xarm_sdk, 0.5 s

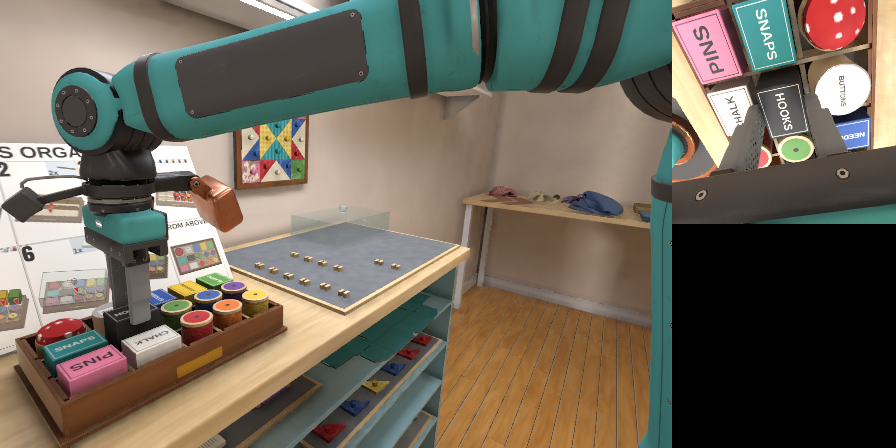R 710 42 932, 0 0 -100, 93 -37 0, 38. Camera 365 355 1136, 27 -94 -22, -96 -28 4
arm.set_servo_cartesian([709.8, 41.8, 931.9, 179.9, -0.1, 68.3])
arm.set_gripper_position(291)

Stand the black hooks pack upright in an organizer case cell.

arm.set_servo_cartesian([709.8, 41.0, 924.4, 179.9, -0.2, 68.3])
arm.set_gripper_position(253)
